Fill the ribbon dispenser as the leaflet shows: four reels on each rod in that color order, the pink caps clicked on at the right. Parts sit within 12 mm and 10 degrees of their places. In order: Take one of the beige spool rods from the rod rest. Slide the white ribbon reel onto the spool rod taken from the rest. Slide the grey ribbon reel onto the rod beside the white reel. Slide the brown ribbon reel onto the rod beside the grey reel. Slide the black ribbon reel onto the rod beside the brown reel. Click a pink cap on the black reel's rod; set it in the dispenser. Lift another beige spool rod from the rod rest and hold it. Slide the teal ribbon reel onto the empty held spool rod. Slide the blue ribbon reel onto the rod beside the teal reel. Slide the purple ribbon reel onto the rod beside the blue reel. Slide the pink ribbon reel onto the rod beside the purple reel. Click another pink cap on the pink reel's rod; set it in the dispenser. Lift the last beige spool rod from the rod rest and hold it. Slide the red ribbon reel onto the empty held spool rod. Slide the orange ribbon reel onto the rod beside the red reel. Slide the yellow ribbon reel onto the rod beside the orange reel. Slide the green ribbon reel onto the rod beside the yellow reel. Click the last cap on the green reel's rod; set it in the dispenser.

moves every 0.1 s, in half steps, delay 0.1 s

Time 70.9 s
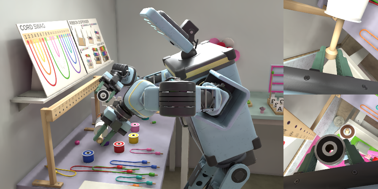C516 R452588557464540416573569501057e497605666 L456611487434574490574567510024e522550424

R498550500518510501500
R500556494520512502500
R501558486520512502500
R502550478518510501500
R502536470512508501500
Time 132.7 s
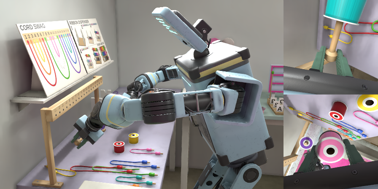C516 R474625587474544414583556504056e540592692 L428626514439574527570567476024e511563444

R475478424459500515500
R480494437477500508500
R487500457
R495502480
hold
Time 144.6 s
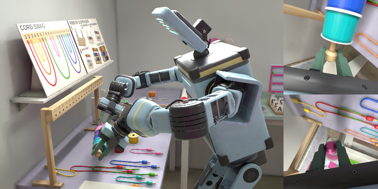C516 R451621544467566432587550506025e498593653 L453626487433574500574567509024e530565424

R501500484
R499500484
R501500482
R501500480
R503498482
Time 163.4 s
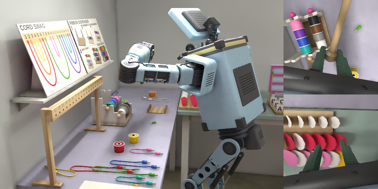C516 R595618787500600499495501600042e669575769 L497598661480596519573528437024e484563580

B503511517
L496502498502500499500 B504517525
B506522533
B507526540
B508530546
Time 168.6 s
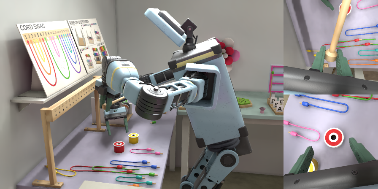C516 R468646574519582446405501469082e504603666 L457598543479596518579527445024e507567470

hold
R498502502
hold
hold
hold
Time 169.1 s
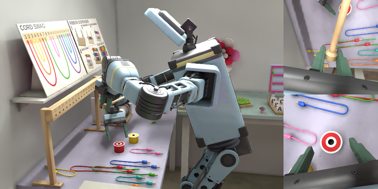C516 R467649572518582446405500468082e505604663 L457598544479596518579528445024e507567470

hold
R500498502 L502500502
hold
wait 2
R502518491
R507536482
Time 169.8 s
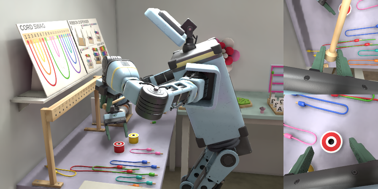C516 R467651571518582446405500468082e505605662 L457598544479596518579528445024e507567470

R508542480
R507538484
R507536484
R504532487500500500460
R503520493500500500460
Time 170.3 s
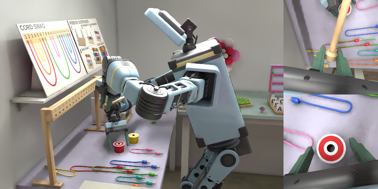C516 R469661567518582446405500468079e507609657 L457598544479596518579527445024e507567470

R502506498500500500460
R500500500500500500460
R500500500500500500490
R500500500500500500490
R498494502500500500490
R494472511
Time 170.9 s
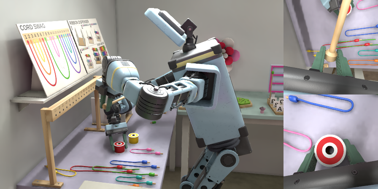C516 R470662566519582446405500468057e507609657 L457598544479596518579528445024e507567470

R492444524500500502500
R491426538497498507500
R492424553494494513500
R500444571490488531500
R508460584483484546500
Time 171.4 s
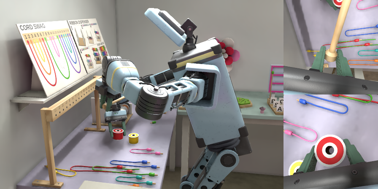C516 R468644579510582443408486464057e506604674 L457598544479596518579528445024e507567470

R514468593478480555500
R516468595477478561500
R520460590478476563500
R524448581478476563500 L498500500
R525436575478476563500 L489510518505500507500
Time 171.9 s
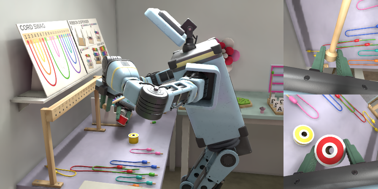C516 R473633603480564426440432457057e524607709 L457598544479596518579528445024e507567470

R526428572478476563500 L478524543512500518500
R525422564477476561500 L470532557515498524500
R526418558479478559500 L465534562517498525500
R526416552479480557500e578502544 L467534559519498525500
R528416550479478557500e576530524 L468532557519498525500
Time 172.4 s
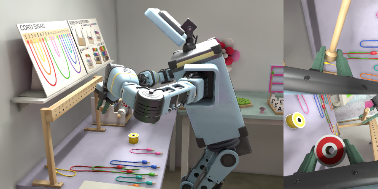C516 R479614620468536412492407465057e543605726 L450605557462588528573547451024e504571472

R528418548480478555500e566550503 L470528557517498523500
R523422542479480551500 L474528552516500521500
R509428525482482544500 L478522543514500518500
R487450496489488527500 L488512521e494506503
R474470481494494511500 L497502505503500504500
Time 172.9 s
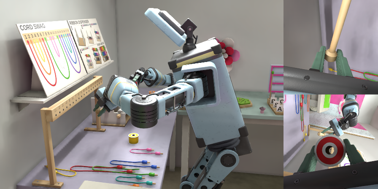C516 R484593630474507404540410483057e557614728 L443612570447575539563566460024e500578476

R483488485 L500500498
hold
hold
hold
R500500500 L500500500
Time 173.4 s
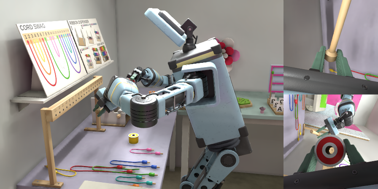C516 R481591627475504403543411485057e552616725 L443612570446574540563567460024e500577476

R502504500502498500500
R509518496507494495500
R515532493512490489500
R516542487518488486500
R515548481521486484500
R511546475520486486500
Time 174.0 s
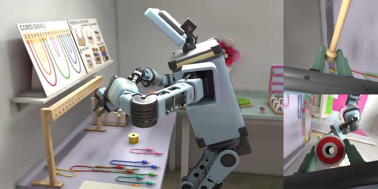C516 R484599625484516403537409479057e549614725 L443612570446574540563567460024e500577476

R502538471516488489500
R494526469513492491500
R488516470507496495500
R485508474
R486504478
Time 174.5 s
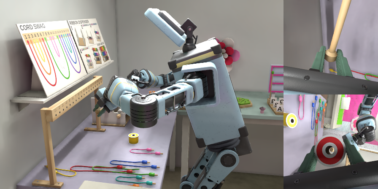C516 R484606618494528404531409471057e542614721 L443612570446574540563567460024e500577476

R484502479e479496486
R479500474
R472500463
R467504456
R464502452
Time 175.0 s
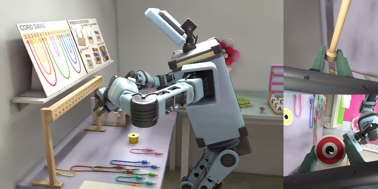C516 R478607610494528404531409471057e535614715 L443612570446574540563567460024e500577476

R467502458
R475502466
R484502479
R492500489
hold
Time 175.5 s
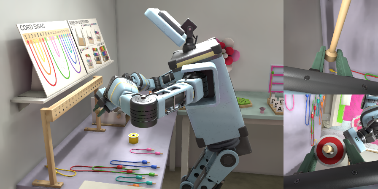C516 R471608600494529404531409471057e526615706 L443612570446574540563567460024e500577476

hold
R500500502500500500517
hold
hold
R500500500
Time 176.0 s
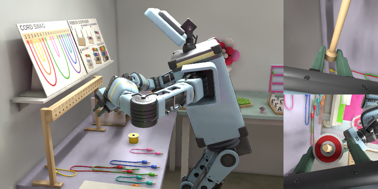C516 R471608600494529404531409471074e526615705 L443612570446574540563567460024e500577476

R502500502
R517498523
R537496552500500500508
R549498574501502496500
R553500585502504487500
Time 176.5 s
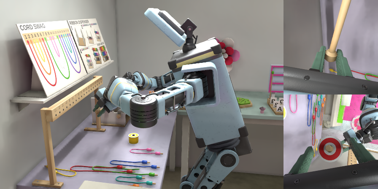C516 R477607610493529405530409470082e534615714 L443612570446574540563567460024e500577476

R536506589508512468500e560468568
R511514588512522447500e544452559 L500500500
R497518588516528434500 L502502510500498500500
R495520591517530429500 L507506525500494500500
R496520593517532431500 L511508537500492500500
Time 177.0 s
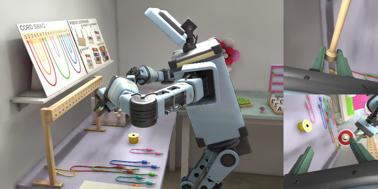C516 R481610631491541409484410460082e545606727 L444612572446574539563567461024e500577477

R496520595517534431500 L514510542502492500500
R498520592515536432500 L517512546502490500500
R497520590516538434500 L518512551500488500500
R498520592518540437500 L519512557500488500500
R496518593519544439500 L519512557500488500500
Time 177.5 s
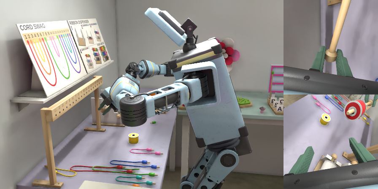C516 R480616657494559419422447466082e552595735 L448615584442574534567567467024e491580487

R496518593519546441500e513464514 L519514557500488500500e460508567
R498518592519548441500 L519514557500488500500
R498518592521550443500 L520512559502488500500
R498520594522552445500 L520512559502488500500
R498520592522552447500 L520514559500488500500
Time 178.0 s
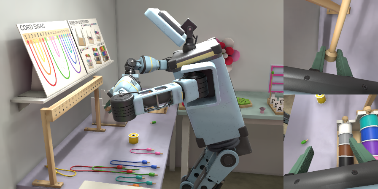C516 R479621683499575433400502504082e555587738 L453619600439574527570567475024e481584506

R498518592523554449500 L522514559500488500500
R498518592523556453500 L521514557500488500500
R500518592524560455500 L519512557500488500500
R507518590524562459500 L519512555502488500500
R517518588527562462500 L519512553502490500500e495496570
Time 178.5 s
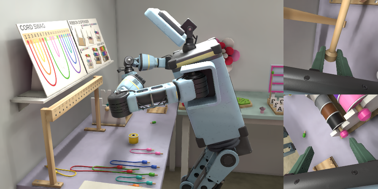C516 R479626708504586449427538557082e554583739 L459623616436574519573567484024e476588528

R525516587528564466500 L517510548500492500500e496476562
R533516585526566468500 L516506540500492500500e497470556
R537516583525568473500 L512506532502494500500e501478545
R537518583528568476500 L509508527502496500500e501484536
R537514584528570478500 L505502515500496500500
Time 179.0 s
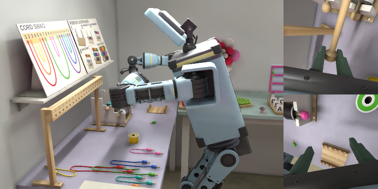C516 R487631732506595468489533594082e560580741 L463626627435574514574567490024e475584545

R537516583527570480500
R537514584528572484500
R539516584528572486500 L500500500
R539516584528572488500
R537516584529572490500
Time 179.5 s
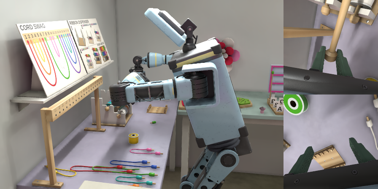C516 R499636758507599491561503579082e570578743 L463626628434574513574567490024e475583548

R537514584527572495500e519490502
R537514584528572499500
R539514586529572501500
R539518584529572502500
R537512584530572506500
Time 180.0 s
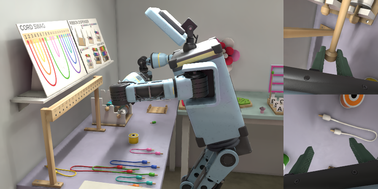C516 R508639779509599509596489527082e574577743 L463626628435575513574567490024e476582548

R539512584530572508500 L500498500
R539514582530570508500
R535518577530564508500
R528532560522546506500
R518546539513526504500
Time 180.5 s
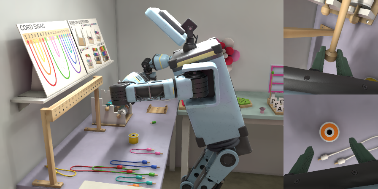C516 R518644801513595528593498463082e575578743 L463626628434574513574567490024e476582548

R508538519506512501500
hold
R500500500
hold
R500502500
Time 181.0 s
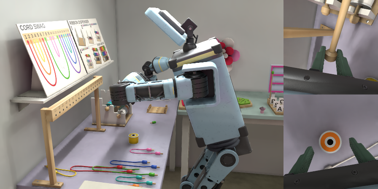C516 R520650804515594531589500455082e572581743 L463626628434574513574567490024e476582548

R501522504
R502548508
R502560510
R504556511500500500460
R503534507500500500460
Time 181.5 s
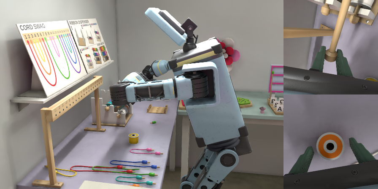C516 R520660806515594531589500455081e569584742 L463626628435574513574567490024e476582548

R503512504500498500460
R502500502500500500460
R500498500500500500490
R495474495500500500490
R493444487500500500490
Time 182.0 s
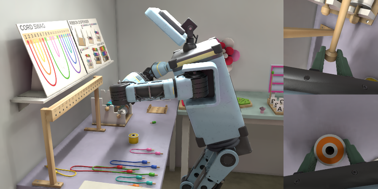C516 R520662807515594530590500456057e567587741 L463626628434574513574567490024e476582548

R487424474496500503500
R477420458491498506500
R465434434480494510500
R449450408470490514500
R441462395464488515500
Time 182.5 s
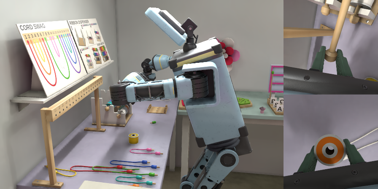C516 R514644795509597521591501458057e574579743 L463626628434574513574567490024e476582548

R438466392463488517500e496488503
R438466390461488518500e492488502
R439466388461490518500
R437464388461490520500
R439466388461488518500
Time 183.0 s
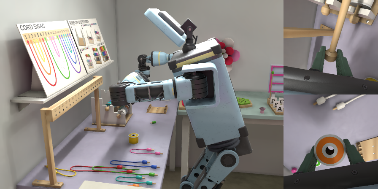C516 R496633762490598484595504468057e574576744 L463626628434574513574567490024e475583548

R439464388459488518500
R440462390459488518500
R441460387461488520500
R447460384459488520500
R459458384457488521500
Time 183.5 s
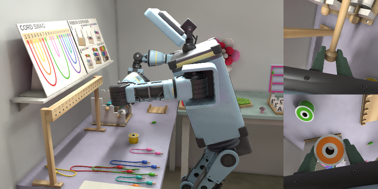C516 R482623735479585452597510476057e569578743 L463626628434574513574567490024e475583548

R475456381454486523500
R506458383452486524500
R537460389452486524500
R550466403457488521500
R549476415466490515500
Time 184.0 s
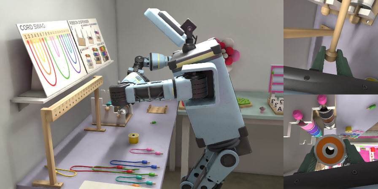C516 R484611701473550417596523483057e576580744 L463626628434574513574567490024e475583548

R530486427478494511500
R510496439489496504500
R501500461496498501500
hold
R500500498
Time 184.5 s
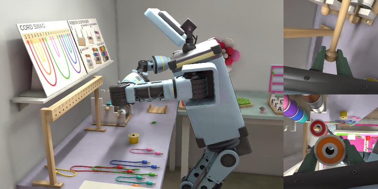C516 R488609688474540412595525484057e579580744 L463626628435574513574567490024e475583548

hold
hold
R493508504
R481518506498500500500
R471528508e469514496
R465536507e464514495
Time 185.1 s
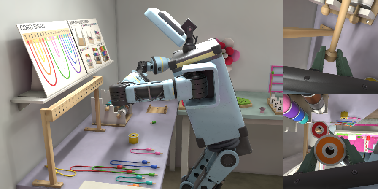C516 R485612689474539412595525483057e575582743 L463626628434574513574567490024e475583548

R464534505
R468534504
R474524501
R483516495
R489508488
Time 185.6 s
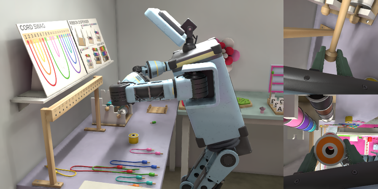C516 R477620690474539412595525483057e567586741 L463626628434574513574567490024e475583548

R492504481
R495502476
R494500471
R492502461
R488502449
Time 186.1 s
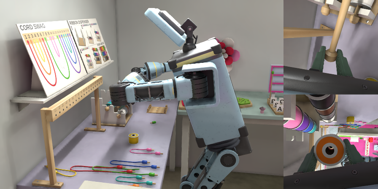C516 R475621684474539412595525483057e566587741 L463626628434574513574567490024e475582548

R487502443
R489502443
R491502453
R493502465
R496502480
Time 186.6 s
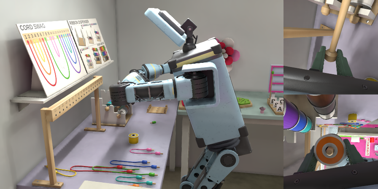C516 R472622670474539412595525483057e561590739 L463626628434574513574567490024e475583548

hold
hold
R500500500500500500517
hold
hold
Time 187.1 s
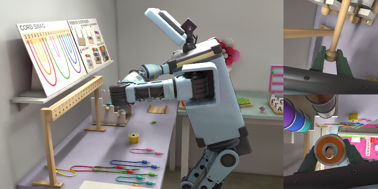C516 R472622668474539412595525483062e559590739 L463626628434574513574567490024e475583548

hold
R500500502
R503498518 L500500500502500500500
R510496539
R514496560
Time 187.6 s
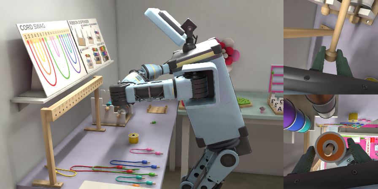C516 R472622669474539412595525483074e560590739 L463626628435574513574567490024e475583548

R516496572
R513496567
R510498551
R506500529
hold
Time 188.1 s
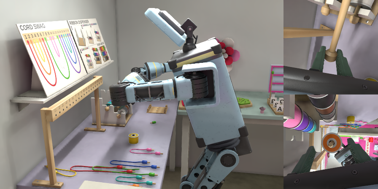C516 R475621685474539412595525483074e566588741 L463626628435574513574567490024e475583547

hold
hold
hold
hold
B500497500
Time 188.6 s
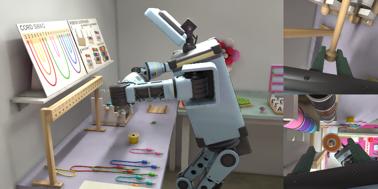C516 R476621687474539412595525483074e566588741 L463626628435575513574567490024e475583547

B500491500
B500484500
B501478499
B501472499
R500500502 B501469499
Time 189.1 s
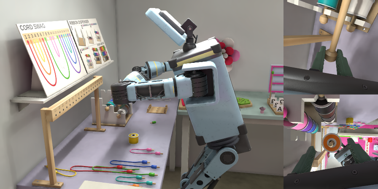C516 R477621694474539412595525483074e568588747 L465626636435574513574567490024e476583554

B501467499
B501467499
B501469499
B500473500
B500478500
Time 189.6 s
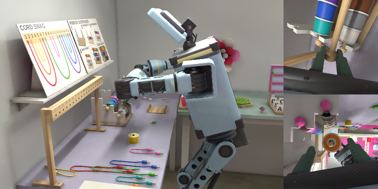C516 R480621712474539412595525483074e571588765 L468626654435575513574567490024e479583571

L502498498 B500483500
B501490499
hold
hold
hold
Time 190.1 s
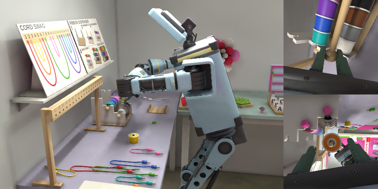C516 R482621719474539412595525483074e573588772 L469626661435575513574567490024e480583580

hold
L500500502
hold
hold
hold
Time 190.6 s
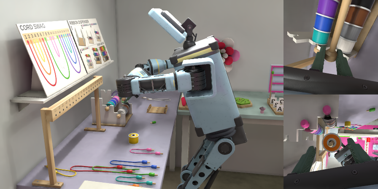C516 R482621718474539412595525483074e573588772 L469626660435574514574567490024e480583579

L495492476
R503502495500498502508 L490482449
R512504467508486511500 L483474424
R523510432515474522500 L479470408
R532516406521462533500 L478468400
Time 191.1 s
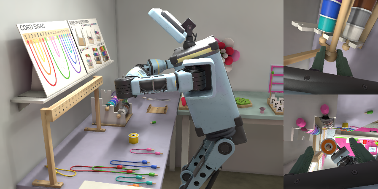C516 R484622711479542412594534494082e572588772 L465621645435574514574567490024e479579563

R539520392526454538500 L477468398
R541520388526452540500 L477466398502500500500
R540520386526452540500 L477466398
R540520386527452542500 L477466398
R537520389527454542500 L478468400500500500500e552476394
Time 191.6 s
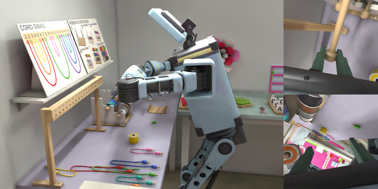C516 R494627683497557418571559539082e563591769 L460613620435574515574567490024e484575538

R530520388526452540500 L477466398
R522520387526452540500e402504448 L477468398
R514522387529452541500 L477468398
R506522387529450543500 L477466398500500500500
R495520387527450543500 L478466402
